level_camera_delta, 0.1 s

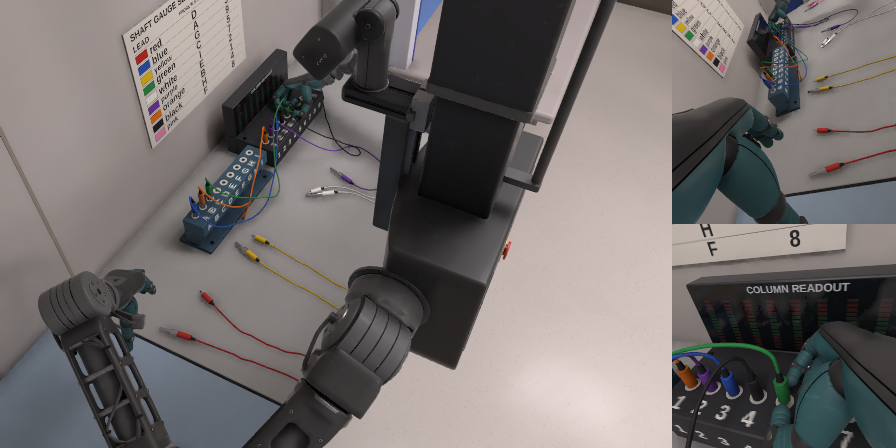R -97 1083 1327, -29 75 -59, -91 -2 42, 12, tips 18 28 106, 18 66 108, 6 44 74, -10 41 72. L -314 922 572, 0 100 0, -10 0 -100, 96, tips 15 12 123, 21 -106 124, 4 -106 125, -13 -107 122. Base. Camera 1148, 3 76 65, 100 -3 0

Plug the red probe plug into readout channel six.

R500500500500500500501t500499500i500500500m500500499r500499496 L500500500 B500500500
